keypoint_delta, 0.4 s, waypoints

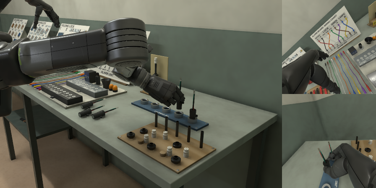R 136 316 877, 59 65 48, 64 0 -77, 8, tips 15 30 124, 15 61 125, 7 46 63, -10 42 56, -22 42 51. L -467 93 1321, 0 100 0, -73 0 -68, 96, tips 15 12 123, 21 -106 124, 4 -106 125, -13 -107 122, -28 -104 102. Base. Camera 1197, 0 32 95, 100 0 0

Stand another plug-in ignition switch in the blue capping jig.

R499506499506500494496500507t503526491i505475490m500499501r500500500l500500500 L500500500 B500500500
